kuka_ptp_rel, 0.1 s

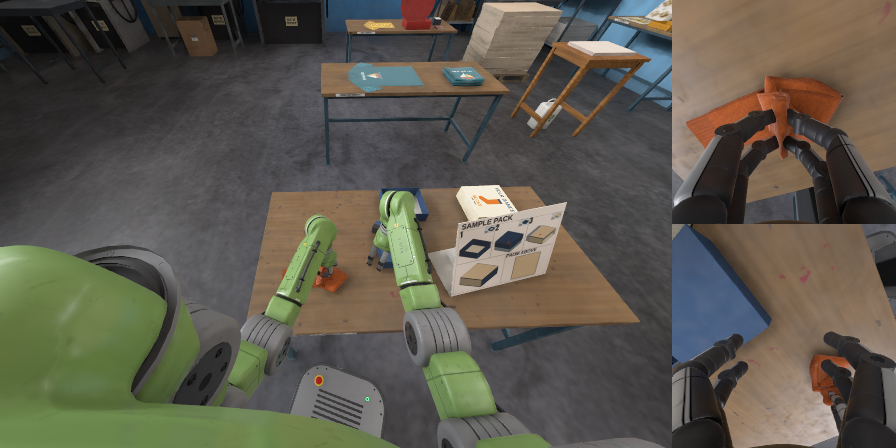R joints -22 5 56 42 134 129 -9, 534 -13 150, 0 0 -100, -96 26 0, 90, tips 18 -53 147, 18 53 147, -18 53 147, -18 -53 147. L joints -3 -21 55 65 42 -123 132, 453 179 70, 0 1 -100, -6 -100 -1, 0, tips 18 5 147, 18 -11 147, -18 -11 147, -18 6 148. Torso joints 820. Base. Camera 105 23 840, 58 18 -79, 30 -96 0

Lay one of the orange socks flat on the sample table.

R: GRIP(90.1)
L: PTP_REL {A1 -0.97, A2 0.37, A3 -0.61, A4 -0.31, A5 -0.53, A6 0.81, A7 -0.49}
L: GRIP(0.0)
